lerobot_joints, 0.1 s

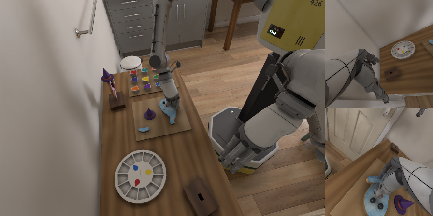R joints 103 39 -140 90 -148 -21 -117, 587 -153 41, 0 0 -100, 22 98 0, 6, tips 17 36 122, 18 67 123, 7 48 69, -11 46 60. L joints 42 31 -14 122 30 -115 40, 631 239 277, 0 0 -100, -100 0 0, 104, tips 9 10 133, 25 -112 135, 6 -113 135, -11 -113 131. Torso joints 744. Camera 886 307 689, -29 -57 -77, -85 52 -7
{"right_j1.pos": 103.0, "right_j2.pos": 39.1, "right_j3.pos": -140.4, "right_j4.pos": 89.9, "right_j5.pos": -148.1, "right_j6.pos": -20.6, "right_j7.pos": -116.6, "right_grip.pos": 6, "right_thumb_x.pos": 17.2, "right_thumb_y.pos": 35.6, "right_thumb_z.pos": 121.9, "right_index_x.pos": 18.5, "right_index_y.pos": 67.2, "right_index_z.pos": 123.0, "right_middle_x.pos": 7.0, "right_middle_y.pos": 48.0, "right_middle_z.pos": 68.5, "right_ring_x.pos": -10.7, "right_ring_y.pos": 45.6, "right_ring_z.pos": 60.3, "left_j1.pos": 42.0, "left_j2.pos": 30.7, "left_j3.pos": -14.5, "left_j4.pos": 122.4, "left_j5.pos": 30.3, "left_j6.pos": -115.5, "left_j7.pos": 40.0, "left_grip.pos": 100, "left_thumb_x.pos": 8.8, "left_thumb_y.pos": 9.9, "left_thumb_z.pos": 133.1, "left_index_x.pos": 24.9, "left_index_y.pos": -112.5, "left_index_z.pos": 134.8, "left_middle_x.pos": 6.5, "left_middle_y.pos": -112.6, "left_middle_z.pos": 135.3, "left_ring_x.pos": -11.4, "left_ring_y.pos": -113.3, "left_ring_z.pos": 131.3, "t1.pos": 744.2}

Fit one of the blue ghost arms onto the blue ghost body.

{"right_j1.pos": 102.3, "right_j2.pos": 38.9, "right_j3.pos": -140.1, "right_j4.pos": 89.5, "right_j5.pos": -148.1, "right_j6.pos": -20.4, "right_j7.pos": -116.8, "right_grip.pos": 0, "right_thumb_x.pos": 17.1, "right_thumb_y.pos": 41.2, "right_thumb_z.pos": 120.1, "right_index_x.pos": 19.3, "right_index_y.pos": 62.0, "right_index_z.pos": 121.1, "right_middle_x.pos": 7.0, "right_middle_y.pos": 48.1, "right_middle_z.pos": 68.4, "right_ring_x.pos": -10.6, "right_ring_y.pos": 45.6, "right_ring_z.pos": 60.2, "left_j1.pos": 42.0, "left_j2.pos": 30.7, "left_j3.pos": -14.5, "left_j4.pos": 122.4, "left_j5.pos": 30.3, "left_j6.pos": -115.5, "left_j7.pos": 40.0, "left_grip.pos": 100, "left_thumb_x.pos": 8.8, "left_thumb_y.pos": 9.9, "left_thumb_z.pos": 133.1, "left_index_x.pos": 24.9, "left_index_y.pos": -112.5, "left_index_z.pos": 134.8, "left_middle_x.pos": 6.5, "left_middle_y.pos": -112.5, "left_middle_z.pos": 135.3, "left_ring_x.pos": -11.4, "left_ring_y.pos": -113.3, "left_ring_z.pos": 131.3, "t1.pos": 744.2}
